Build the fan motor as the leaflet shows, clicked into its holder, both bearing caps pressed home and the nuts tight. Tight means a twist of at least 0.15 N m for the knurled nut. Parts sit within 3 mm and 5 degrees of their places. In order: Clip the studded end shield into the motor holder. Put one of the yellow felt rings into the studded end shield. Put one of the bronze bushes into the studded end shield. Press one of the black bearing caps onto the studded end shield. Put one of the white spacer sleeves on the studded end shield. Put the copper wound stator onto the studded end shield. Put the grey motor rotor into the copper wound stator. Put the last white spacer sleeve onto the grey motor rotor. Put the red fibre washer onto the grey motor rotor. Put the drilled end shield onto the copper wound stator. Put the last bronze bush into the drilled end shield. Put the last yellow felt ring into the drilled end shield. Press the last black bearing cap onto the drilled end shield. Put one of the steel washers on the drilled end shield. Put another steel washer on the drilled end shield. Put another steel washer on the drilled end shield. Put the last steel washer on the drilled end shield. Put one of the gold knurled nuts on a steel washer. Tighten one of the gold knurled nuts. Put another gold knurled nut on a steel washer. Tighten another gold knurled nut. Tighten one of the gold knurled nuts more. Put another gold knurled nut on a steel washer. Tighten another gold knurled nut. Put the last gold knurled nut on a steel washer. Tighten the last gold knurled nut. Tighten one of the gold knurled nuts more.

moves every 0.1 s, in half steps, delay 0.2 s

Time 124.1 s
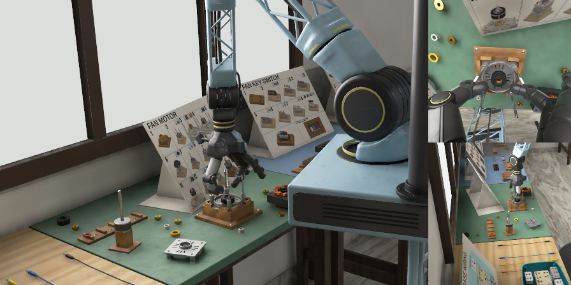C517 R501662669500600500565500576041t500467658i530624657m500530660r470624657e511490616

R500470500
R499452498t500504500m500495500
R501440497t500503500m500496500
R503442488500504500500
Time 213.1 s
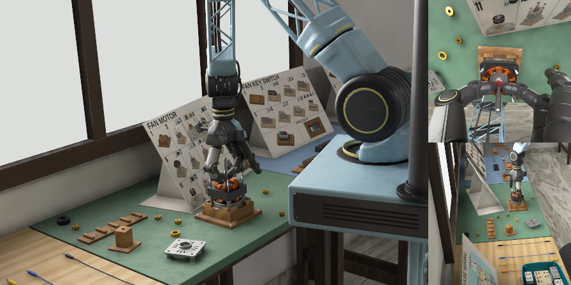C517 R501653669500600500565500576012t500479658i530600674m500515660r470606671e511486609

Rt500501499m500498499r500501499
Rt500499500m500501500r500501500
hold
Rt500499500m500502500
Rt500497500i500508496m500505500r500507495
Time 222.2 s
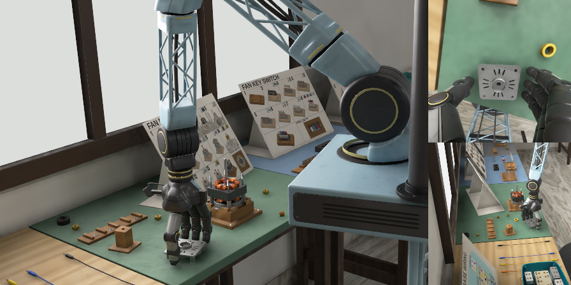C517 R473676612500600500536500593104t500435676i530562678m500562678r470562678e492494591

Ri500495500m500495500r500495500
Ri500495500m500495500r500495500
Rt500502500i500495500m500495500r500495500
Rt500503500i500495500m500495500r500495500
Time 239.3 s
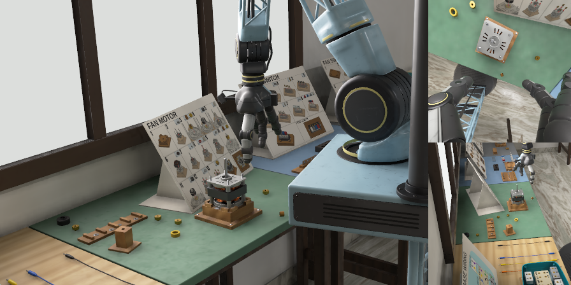C517 R524631665500600500531500595100t500433676i530624657m500556678r470625657e534468599

R536530497499480498500t500509500m500489493
R531536495500482500500t500509500m500489488
R529538496500482500500t500509500m500490485
R525540497500482500500t500509499m500490489
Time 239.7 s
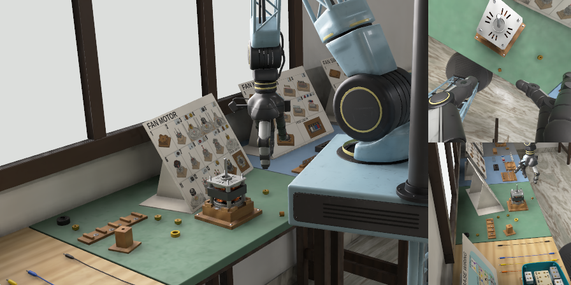C517 R532638664500600500516500599075t500443676i530624657m500541671r470625657e537469605

R521544497500482500500t500510495m500491495
R519546498500484500500t500510490m500490499
R516546497500488500500t500511486m500495500
R513546499501494502500t500510487m500495500
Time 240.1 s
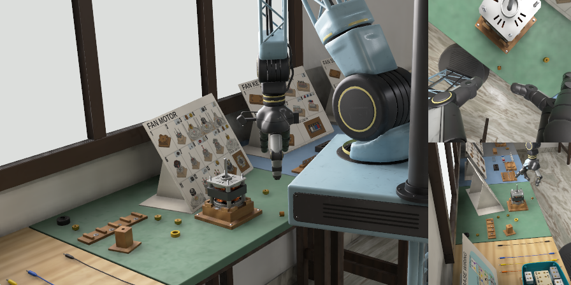C517 R537648664500600499501501600047t500457669i530624657m500527660r470625657e538473614

R508546499501498502500t500510491
R506548499t500508496
R502548499t500506499
R500548500t500505501
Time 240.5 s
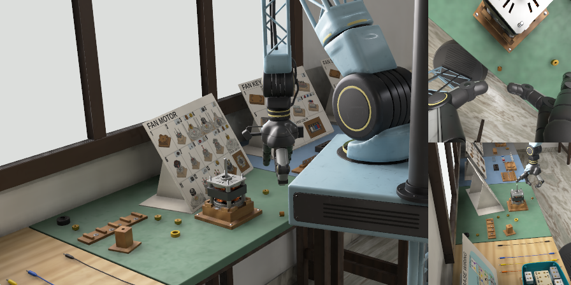C517 R539657663500600500499500600033t500468657i530624657m500524660r470625657e539479625

R500548500t500503500m500499499
R500544500t500504499i500497502m500495498r500498502
R500532500t500502500i500500499m500500499r500499500
R500518500t500501499i500501500m500498499r500499501
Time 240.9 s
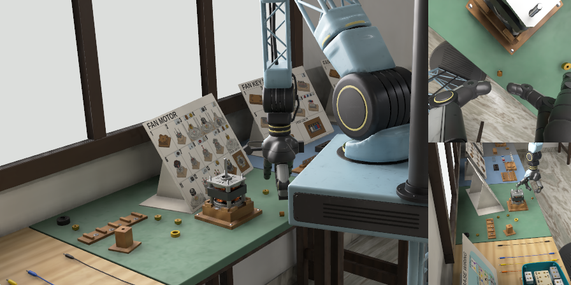C517 R539668664500600500499500600026t500473657i530623658m500522660r470625657e540486635

R502508499t500501501i500502498m500502501r500502498
Rm500502501
Rr500502498
Ri500501500r500502498
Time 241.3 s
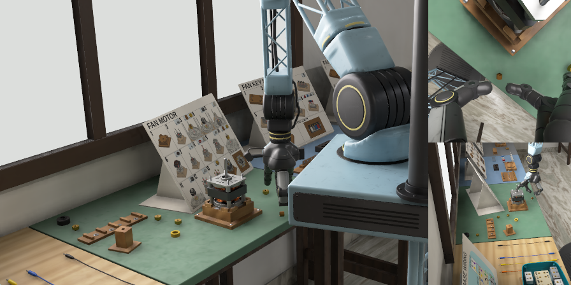C517 R539670664500600500499500600025t500474658i530624657m500523660r470623659e541488638

hold
Rr500503497
hold
hold
R500506500
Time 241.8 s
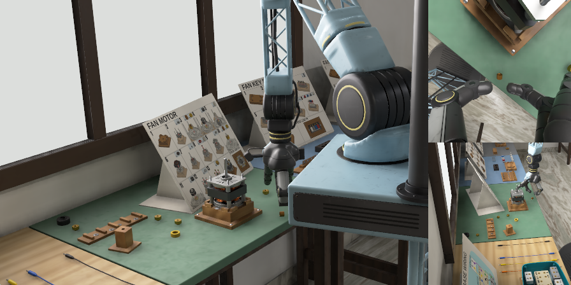C517 R539670664500600500499500600026t500474658i530625657m500523660r470622659e541488638

R501514502
R501522502
R501526502
R498530501
R498530501
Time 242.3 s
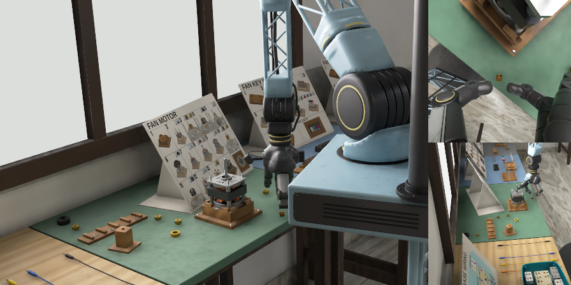C517 R539674664500600500499500600026t500474658i530625657m500523660r470622659e541492641

R500524500
R501514502
R500508500
hold
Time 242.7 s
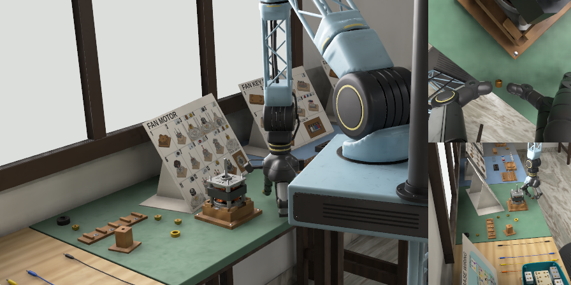C517 R539679664500600500499500600026t500474658i530625657m500523660r470622659e542496646

hold
hold
hold
R498500501
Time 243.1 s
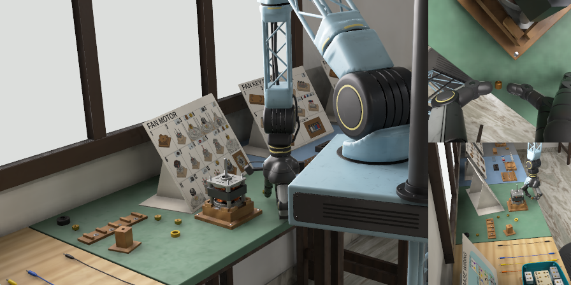C517 R539680664500600500499500600026t500474658i530625657m500523660r470622659e542497646

hold
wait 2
Rt500504499m500497500r500503497
Rt500505499m500495500
Rt500505500
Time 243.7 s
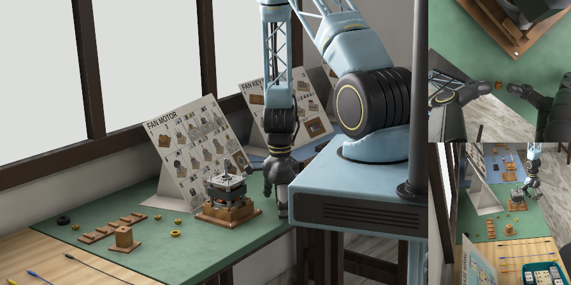C517 R539680664500600500499500600025t500475658i530625657m500523660r470622659e542497646

Rm500495500r500503497
Rt500503500m500495500
Rt500503500m500495500
Rt500504500m500495500
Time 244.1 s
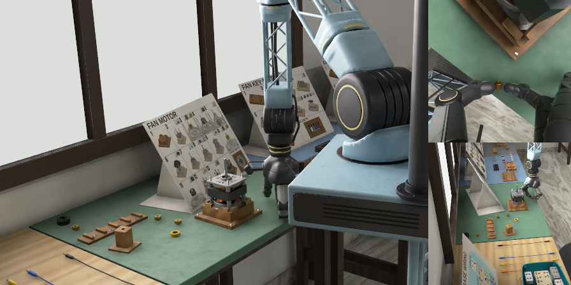C517 R539680664500600500499500600014t500480658i530625657m500517660r470621660e542497646

Rt500504500m500495500
Rt500504499m500495500
Rt500500499m500498499
Rt500502498i500497503m500496497r500501499
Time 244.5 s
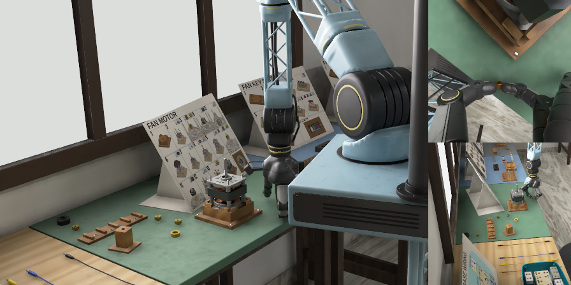C517 R539680664500600500499500600007t500483659i530625657m500513661r470621660e542497646

Ri500493506m500495496r500497503
Rt500504498i500491508m500494497r500494504
Ri500492506r500494504
Ri500493505r500494505
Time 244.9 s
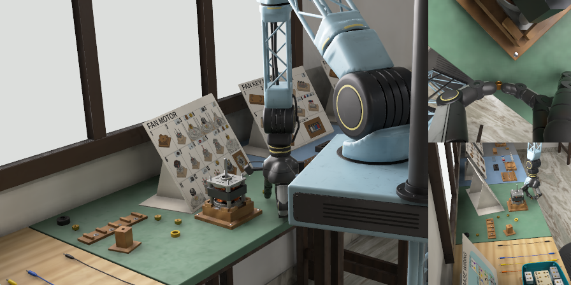C517 R539680664500600500499500600007t500482658i530619662m500513660r470617664e542497646

Ri500496503r500492505
hold
hold
Rr500493504
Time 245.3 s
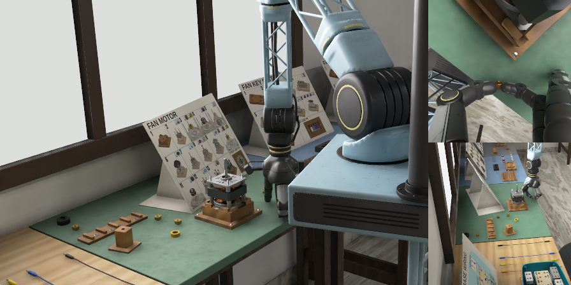C517 R539680664500600501499499600007t500482658i530611669m500513660r470609669e542496646

Rr500492505
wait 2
R499500498t500505498i500499500m500492496
R499494498t500505497i500499501m500491495r500493504
R499490498i500499500r500493504
R499486498i500501499r500494503
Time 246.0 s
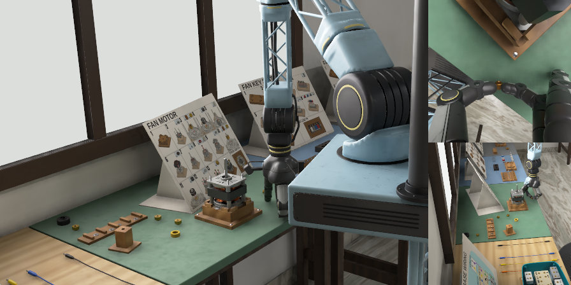C517 R539680664500600501499499600007t500483658i530608670m500513660r470606671e542496646

R500484500r500496502
R502480499r500496502
R502480499r500496501
R500480500
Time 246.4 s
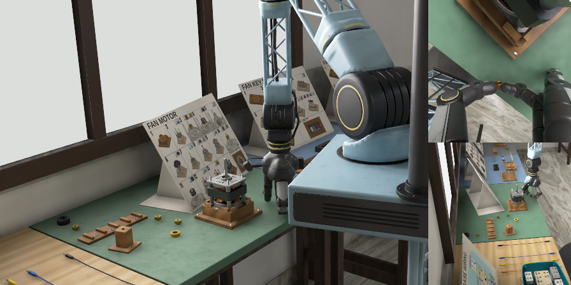C517 R538676664500600500499500600007t500483658i530603673m500513660r470599675e541493643

R500480500
R500478500
R500480500
R500486500
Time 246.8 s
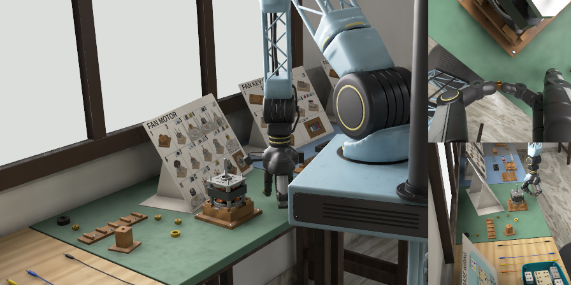C517 R539672664500600500499500600007t500483658i530603673m500513660r470595676e541489639

R500492500
hold
hold
hold
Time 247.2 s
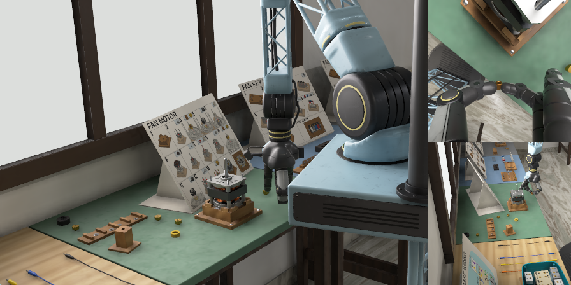C517 R539669664500600500499500600007t500483658i530603673m500513660r470595676e541488637

R498486501499500503500
R496470502501500506500
R497452499500500511500
R496440500500500515500
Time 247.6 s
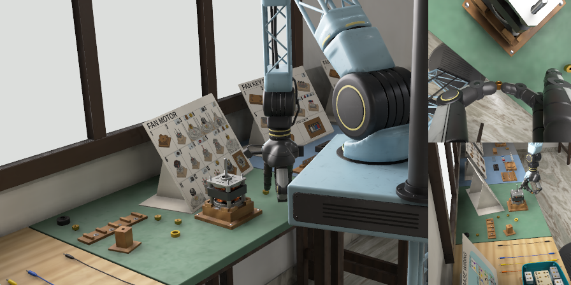C517 R538666664498600500499500600007t500483658i530603673m500513660r470595676e543485635

R493434503499500518500e567454463
R490438502499500516500e560458462
R486446502498498519500e563468474
R486456502497498523500e570478486
